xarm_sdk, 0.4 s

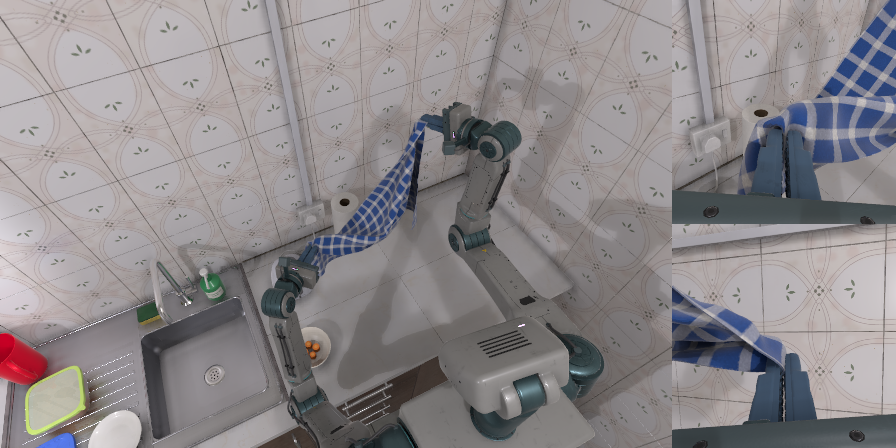R 668 -229 1618, 94 24 -24, 23 6 97, 2. L 645 139 1314, 69 -69 -21, -71 -71 0, 3. Camera -10 277 2236, 60 -20 -77, -41 -91 -8
right.set_servo_cartesian([667.7, -229.3, 1617.8, 104.0, -0.1, 104.5])
right.set_gripper_position(15)
left.set_servo_cartesian([644.8, 138.5, 1314.3, -179.6, -77.8, -45.5])
left.set_gripper_position(21)

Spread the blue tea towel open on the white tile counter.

right.set_servo_cartesian([666.6, -165.0, 1659.1, 103.8, 0.0, 111.1])
right.set_gripper_position(2)
left.set_servo_cartesian([636.7, 120.7, 1259.6, -179.6, -74.0, -50.0])
left.set_gripper_position(0)
